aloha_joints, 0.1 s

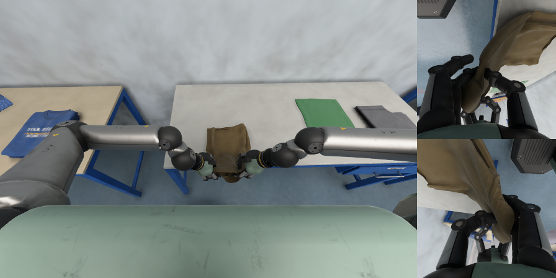R joints 81 64 -112 140 -41 -25 -34, 351 -129 975, 20 44 -88, -97 -1 -22, 0, tips 0 12 123, 23 25 147, 0 17 148, -23 25 146. L joints 61 33 -90 130 -61 -41 -14, 349 -28 958, 21 -45 -87, 97 1 23, 0, tips 0 1 140, 23 -31 147, 0 -16 147, -23 -25 147. Torso joints 852. Base. Head 0 58. Camera 124 -1 1564, 53 0 -85, 0 -100 0
[1.067, 0.572, -1.576, 2.273, -1.060, -0.717, -0.238, 0.00, 0.000, 0.001, 0.140, 0.023, -0.031, 0.147, 0.000, -0.016, 0.147, -0.023, -0.025, 0.147, 1.418, 1.123, -1.955, 2.447, -0.714, -0.443, -0.602, 0.00, 0.000, 0.012, 0.123, 0.023, 0.025, 0.147, 0.000, 0.017, 0.148, -0.023, 0.025, 0.146, 0.852, 0.000, 0.000, 0.000, 0.001, 1.012]

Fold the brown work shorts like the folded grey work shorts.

[1.197, 0.522, -1.568, 2.276, -1.180, -0.558, -0.048, 0.00, 0.000, -0.009, 0.133, 0.023, -0.031, 0.147, 0.000, -0.001, 0.142, -0.023, -0.025, 0.147, 1.534, 1.070, -1.909, 2.455, -0.878, -0.317, -0.397, 0.00, 0.000, 0.015, 0.120, 0.023, 0.025, 0.146, 0.000, 0.004, 0.145, -0.023, 0.025, 0.147, 0.853, 0.000, 0.000, 0.000, 0.000, 1.012]
